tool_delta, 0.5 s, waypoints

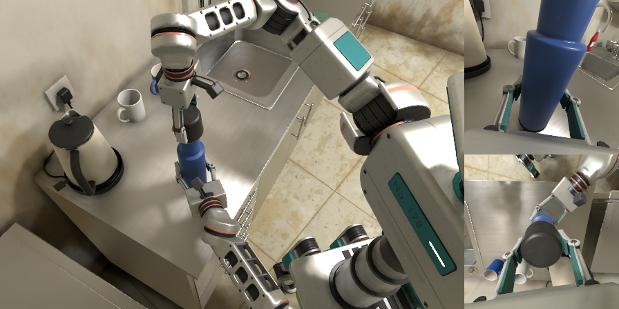R -94 691 537, 2 100 0, -28 1 -96, 71. L -99 894 546, -34 27 90, 93 -1 36, 71. Camera 990, 2 84 55, 100 -2 0

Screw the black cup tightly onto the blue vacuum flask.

R499501502499499499490 L500500500500500500490
